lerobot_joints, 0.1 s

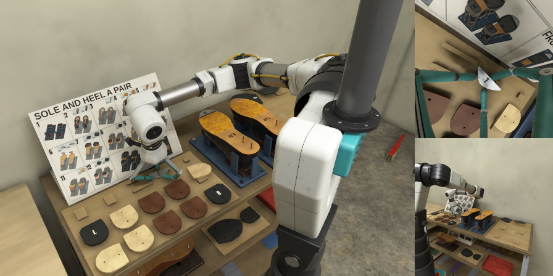R joints 69 30 -82 96 -124 95 -7, 517 -93 -5, 15 -21 -97, -33 -93 15, 36, tips 0 -25 167, 21 12 167, -22 12 167. Torso joints 363. Base. Camera -67 510 823, 42 -66 -62, -84 -54 0
{"j1.pos": 68.6, "j2.pos": 30.0, "j3.pos": -82.5, "j4.pos": 96.2, "j5.pos": -123.6, "j6.pos": 95.0, "j7.pos": -6.7, "grip.pos": 21, "thumb_x.pos": 0.0, "thumb_y.pos": -24.7, "thumb_z.pos": 167.3, "index_x.pos": 21.0, "index_y.pos": 12.2, "index_z.pos": 167.4, "middle_x.pos": -21.6, "middle_y.pos": 12.2, "middle_z.pos": 167.3, "t1.pos": 363.2, "forward.pos": 0.0, "left.pos": 0.0, "turn_left.pos": 0.0}

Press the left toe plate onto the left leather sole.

{"j1.pos": 68.4, "j2.pos": 30.0, "j3.pos": -82.6, "j4.pos": 95.8, "j5.pos": -123.8, "j6.pos": 94.6, "j7.pos": -6.9, "grip.pos": 21, "thumb_x.pos": 0.0, "thumb_y.pos": -24.9, "thumb_z.pos": 167.4, "index_x.pos": 21.1, "index_y.pos": 12.6, "index_z.pos": 167.4, "middle_x.pos": -21.9, "middle_y.pos": 12.3, "middle_z.pos": 167.4, "t1.pos": 363.2, "forward.pos": 0.1, "left.pos": -0.1, "turn_left.pos": 0.0}
